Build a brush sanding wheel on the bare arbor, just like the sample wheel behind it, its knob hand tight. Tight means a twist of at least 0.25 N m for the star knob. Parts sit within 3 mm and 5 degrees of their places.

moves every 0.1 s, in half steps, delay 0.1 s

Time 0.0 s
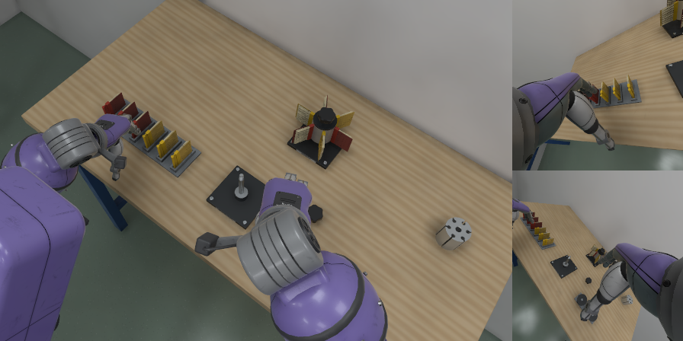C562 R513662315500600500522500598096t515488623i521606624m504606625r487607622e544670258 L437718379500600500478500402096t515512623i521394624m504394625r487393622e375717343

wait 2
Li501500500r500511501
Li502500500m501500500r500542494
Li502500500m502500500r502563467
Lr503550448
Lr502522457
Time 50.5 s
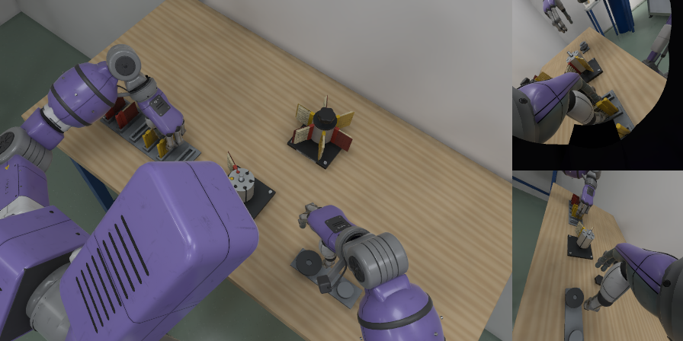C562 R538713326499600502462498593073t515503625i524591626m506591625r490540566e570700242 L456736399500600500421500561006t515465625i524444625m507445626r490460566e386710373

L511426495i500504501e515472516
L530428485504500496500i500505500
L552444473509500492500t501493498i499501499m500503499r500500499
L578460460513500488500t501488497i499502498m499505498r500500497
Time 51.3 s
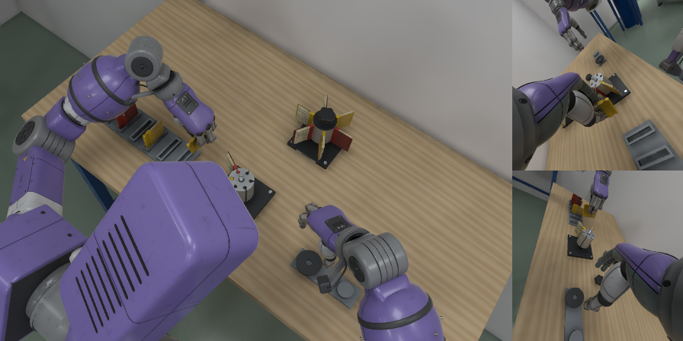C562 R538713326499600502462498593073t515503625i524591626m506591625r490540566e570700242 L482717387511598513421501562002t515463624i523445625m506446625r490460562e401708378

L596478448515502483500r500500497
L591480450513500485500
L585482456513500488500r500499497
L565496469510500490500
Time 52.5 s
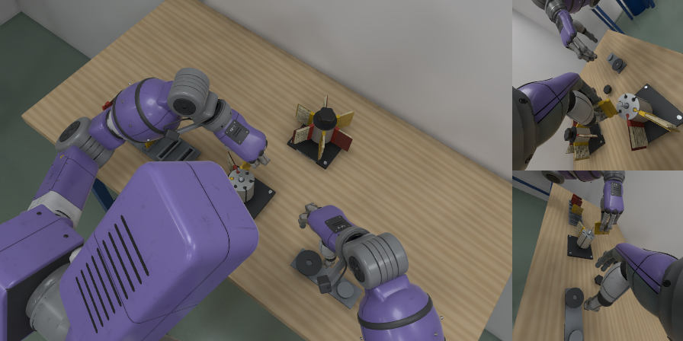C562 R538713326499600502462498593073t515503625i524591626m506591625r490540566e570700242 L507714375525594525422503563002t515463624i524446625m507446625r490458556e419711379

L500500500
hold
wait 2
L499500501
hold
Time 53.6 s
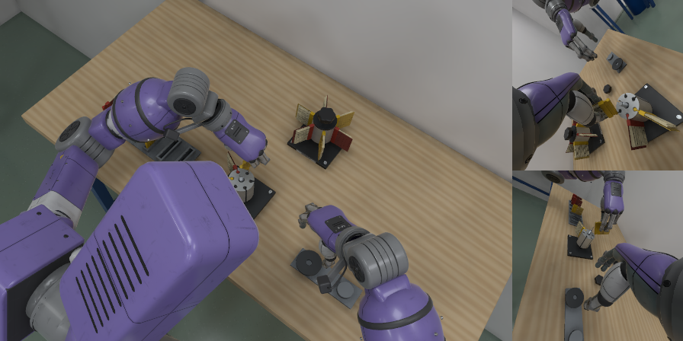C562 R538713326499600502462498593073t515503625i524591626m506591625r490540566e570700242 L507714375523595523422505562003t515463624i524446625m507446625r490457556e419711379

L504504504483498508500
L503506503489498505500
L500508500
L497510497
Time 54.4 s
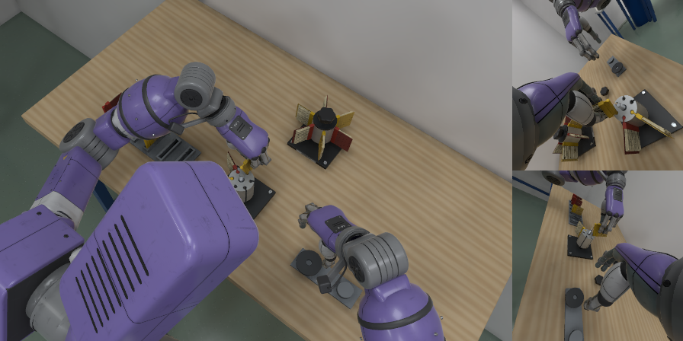C562 R538713326499600502462498593073t515503625i524591626m506591625r490540566e570700242 L507717375519597513421507561003t515464624i524446625m507446625r490457556e420712379

L500502500
hold
hold
L504504504493498507500
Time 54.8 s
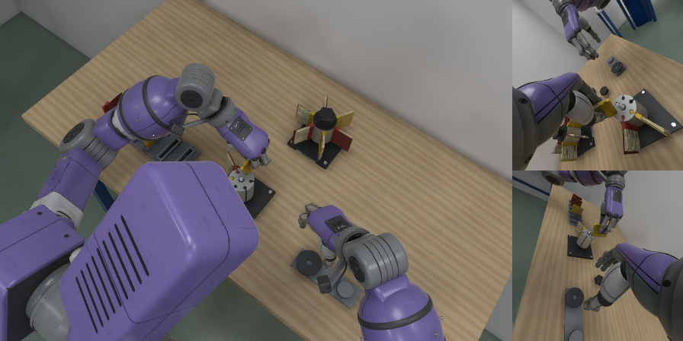C562 R538713326499600502462498593073t515503625i524591626m506591625r490540566e570700242 L507717375519597513421507561002t515463624i524447625m507446625r490457556e420712378

L507508510484496515500
L511510512481496518500
L510510510481498518500
L510514510480498519500
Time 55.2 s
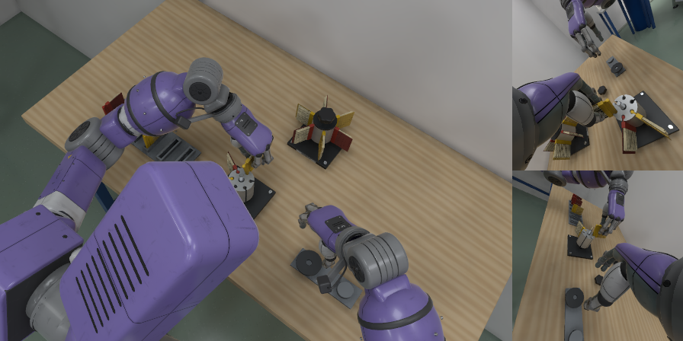C562 R538713326499600502462498593073t515503625i524591626m506591625r490540566e570700242 L508719376509600503419506558002t515464624i524447625m507446625r490457556e426710379

L510518510478500518500
L507528510483500514500
L504536507488500508500
L501548501494500505500
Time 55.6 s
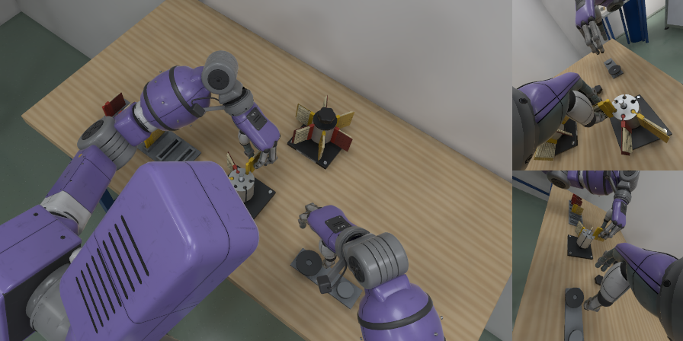C562 R538713326499600502462498593073t515503625i524591626m506591625r490540566e570700242 L509724378498599489418504557002t515464624i524446625m507446625r490457556e431710378

L501552499499498501500
L496540504500486500500
L488524508500472500500e458516499
L483510511501456499500e443512501
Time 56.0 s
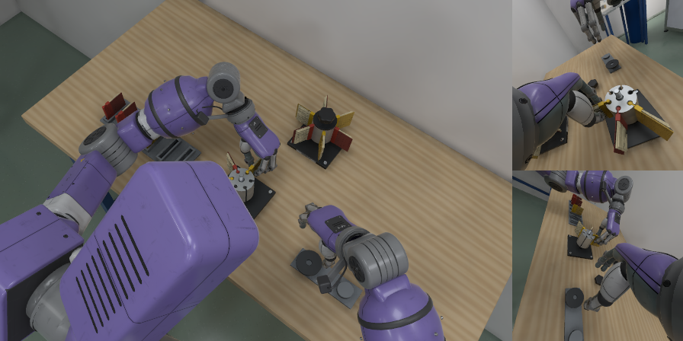C562 R538713326499600502462498593073t515503625i524591626m506591625r490540566e570700242 L509732378497599487414504552002t515463624i523447625m507446625r490457556e426715377

L477504511500448500500e436512500
L476502509500444500500t500494499i499504498
L474500508500444500500t502491497i499503498
L474500505500442500500
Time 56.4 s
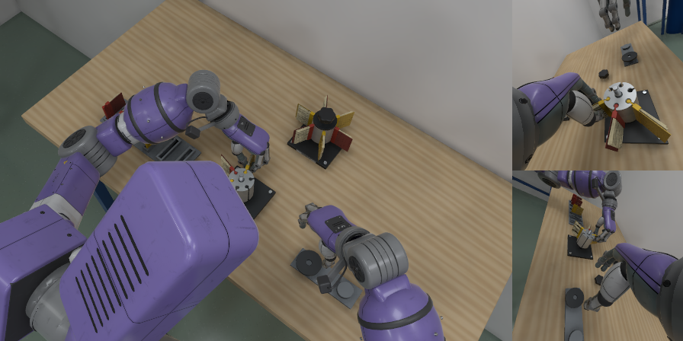C562 R538713326499600502462498593073t515503625i524591626m506591625r490540566e570700242 L505733380502599488402504517000t514460623i523449624m507447624r490457556e414717376

L473500503499442499500t502491497
L473500501499444499500
L473500498500444500500
L475500494500446500500
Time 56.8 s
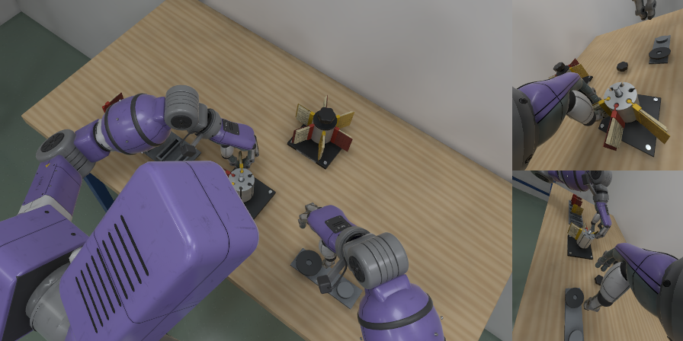C562 R538713326499600502462498593073t515503625i524591626m506591625r490540566e570700242 L499733381507599489403505476000t515459623i523448624m507447624r490457556e404718375

L476500492497450500500t501494498i500503499m499504498
L486500494499468501500t500498500i500501500m500502500
Lt500501500i500499500m500499500
Lt500502500i500498500m500497500
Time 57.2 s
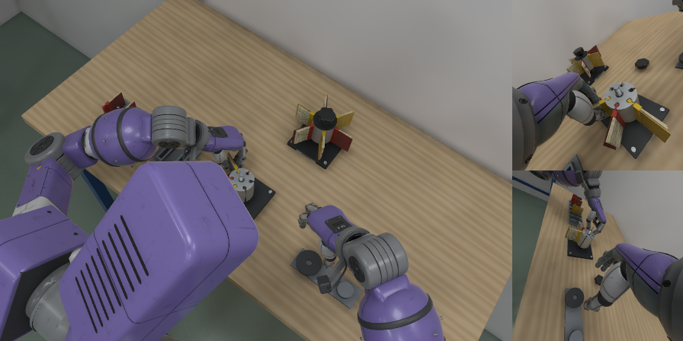C562 R538713326499600502462498593073t515503625i524591626m506591625r490540566e570700242 L495733380510599491414504449000t515459623i523447625m506446625r490457556e401718374

Lt500502500i500497500m500497500
Lt500503500i500497500m500497500
L500498500t500507500i500494500m500494500r500501502
Lt500509500i500492500m500493500r500502506
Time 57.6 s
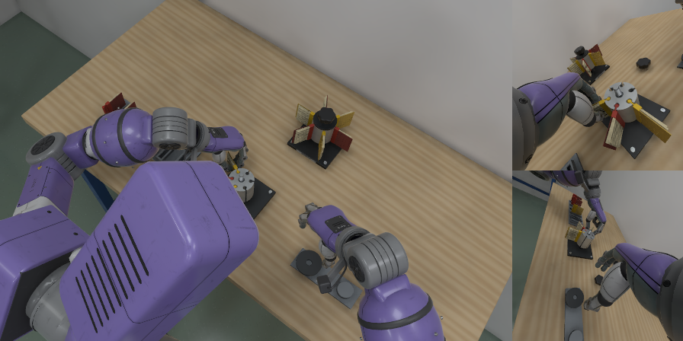C562 R538713326499600502462498593073t515503625i524591626m506591625r490540566e570700242 L495733380510599491414504449005t515463623i523443625m506442625r490457556e401718374

Lt500507501i500493501m500494501r500503507
Lr500502506
L500496500r500500504
L500474500m500499500r500500503
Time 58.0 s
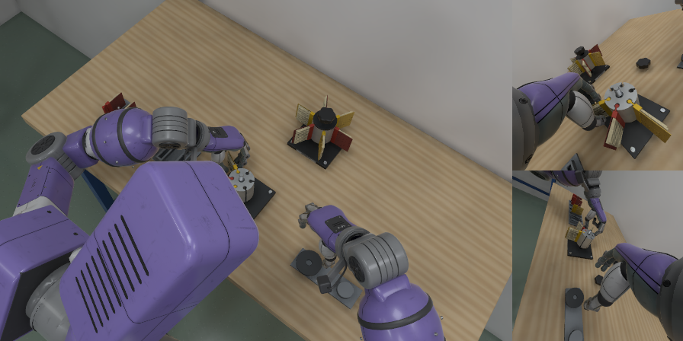C562 R538713326499600502462498593073t515503625i524591626m506591625r490540566e570700242 L495733380510599491414504450020t515471624i523436625m506436626r490460564e402718374

L499448501
L491426505i500499500
L481422512500502500500
L465444522500514500500
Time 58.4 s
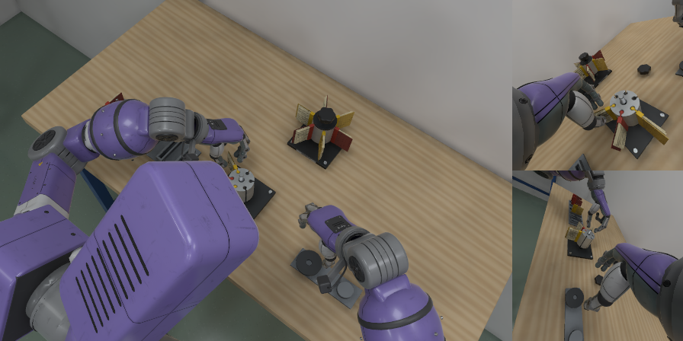C562 R538713326499600502462498593073t515503625i524591626m506591625r490540566e570700242 L494721381510599492414504450021t515471624i523435625m507435625r490460566e404712377

L454470530501526501500
L438496539504538502500
L424512550506544500500
L412520553506546500500
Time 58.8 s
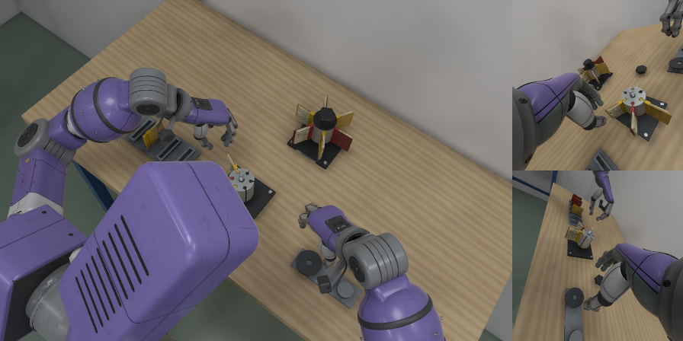C562 R538713326499600502462498593073t515503625i524591626m506591625r490540566e570700242 L483716388507599492405504469021t515471624i523435625m507435625r490460566e392709375

L409522553504546502500
L408520554506548503500
L411518554506548503500
L406516555507548502500
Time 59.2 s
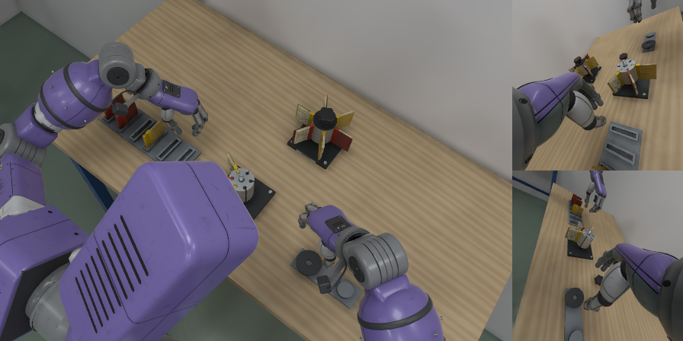C562 R538713326499600502462498593073t515503625i524591626m506591625r490540566e570700242 L465721399504600493400505502021t515471624i523435625m507435625r490460566e382707371

L405516554507546502500
L405516554506546503500
L406518555506548503500
L414520554506546503500t500501500e519484515
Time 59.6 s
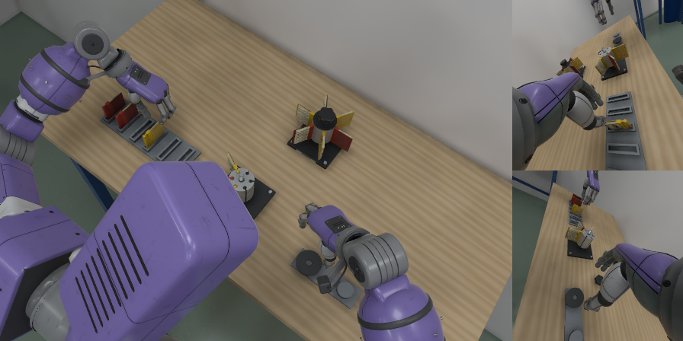C562 R538713326499600502462498593073t515503625i524591626m506591625r490540566e570700242 L445724410503600496406504534021t515471624i523434625m507435625r490460566e381705372

L416522551506544503500e518474516
L435526539504534504500e512472513
L458534526504522504500e505478509
L480546514504510504500e500498500
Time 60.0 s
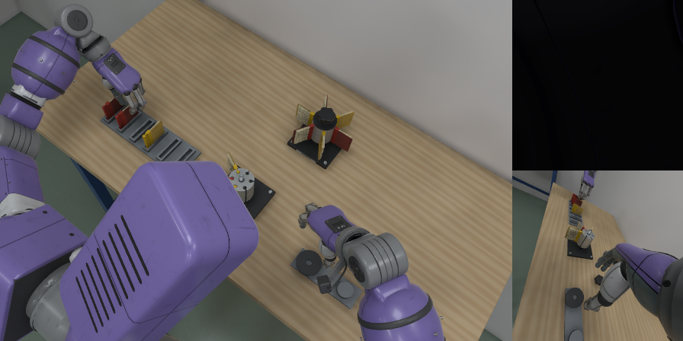C562 R538713326499600502462498593073t515503625i524591626m506591625r490540566e570700242 L430729419502600499419502558022t515472624i523434625m507435625r490460566e383700374

L493556504
L499554499
L500538497
L501518499
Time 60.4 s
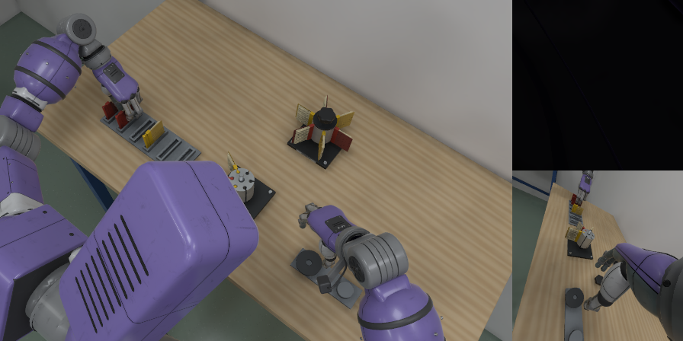C562 R538713326499600502462498593073t515503625i524591626m506591625r490540566e570700242 L428739420501600500420501561022t515472624i523434625m507435625r490460566e382703373

hold
L500500500
hold
Lt500497500i500503500m500503500
Lt500495500i500505500m500505500
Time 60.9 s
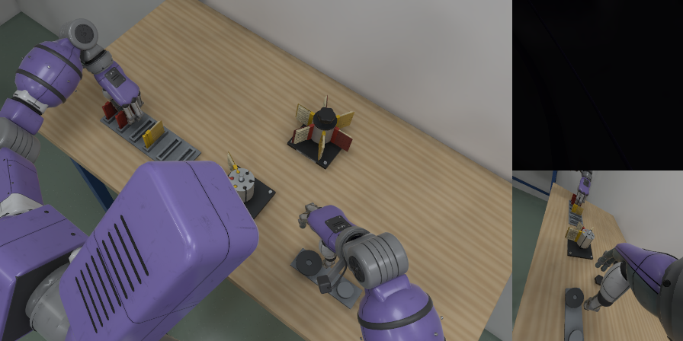C562 R538713326499600502462498593073t515503625i524591626m506591625r490540566e570700242 L428740420500600500420500560021t515471624i523435626m507435625r490460566e382703373

L501498501499502501500t500495500i500505500m500505500
Lt500495500i500506500m500506500
Lt500496500i500505500m500506500
L499500499t500496500i500506500m500506500
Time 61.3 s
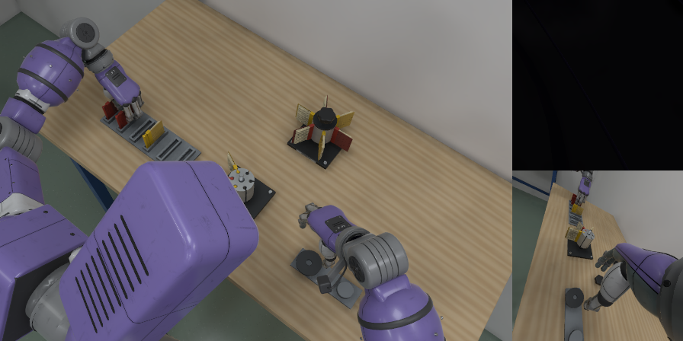C562 R538713326499600502462498593073t515503625i524591626m506591625r490540566e570700242 L428740420500600499421500561008t515465624i523442626m507443626r490460566e383703373

Lt500496500i500506500m500506500
L500496500t500500499i500506500m500503500
L501492501t501494498i500502498m499502498
L500474500t501488496i499503497m499503497r500500497
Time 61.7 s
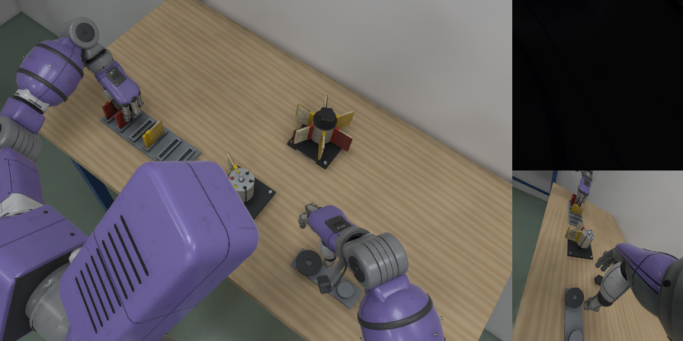C562 R538713326499600502462498593073t515503625i524591626m506591625r490540566e570700242 L428739420500600499421500561004t515466625i524446626m506446626r490460566e383703373

L501454499t501484495i499504497m499505497
L511432495t501486496r500500497
L527424488501500499500t501488496i498507498m500506497r500500497e504474507
L555440470504500496500e493478501
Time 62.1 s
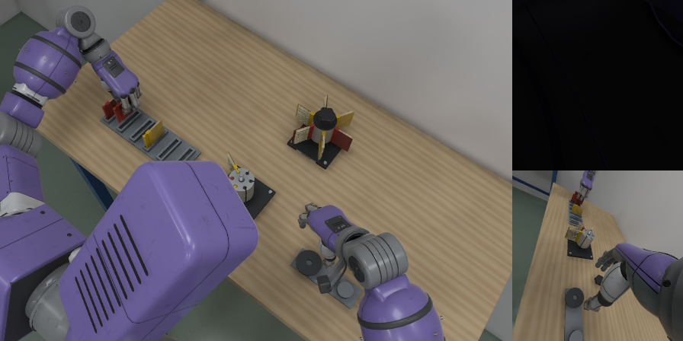C562 R538713326499600502462498593073t515503625i524591626m506591625r490540566e570700242 L431727419500600500421500561003t515463624i524445626m506445625r490460562e384699375

L578464451506500492500r500500497e487492495
L595480440506500492500e497508497
L598484440506500492500r500499497e507510502
L604484441506500489500
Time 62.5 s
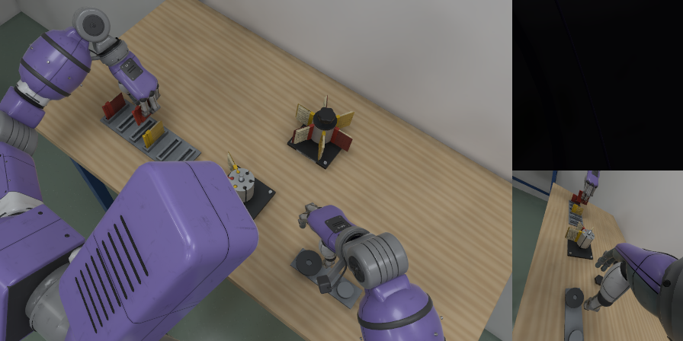C562 R538713326499600502462498593073t515503625i524591626m506591625r490540566e570700242 L449721408505600505421501561002t515463624i523445626m506446625r490460559e383699375

L601484441506502489500
L601484441507502490500r500499498
L601484441506500492500
L601482441505500490500
